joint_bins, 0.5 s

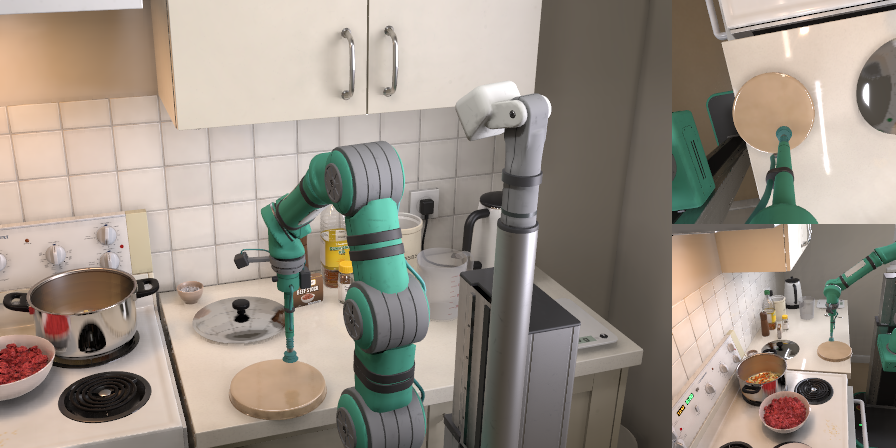R joints 83 -3 15 114 -17 64 -100, 107 -401 57, 0 0 -100, 0 -100 0, 0. Torso joints 530. Camera 459 1036 952, -28 -88 -37, -95 30 0

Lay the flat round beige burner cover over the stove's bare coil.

113 126 136 136 133 112 148 0 128
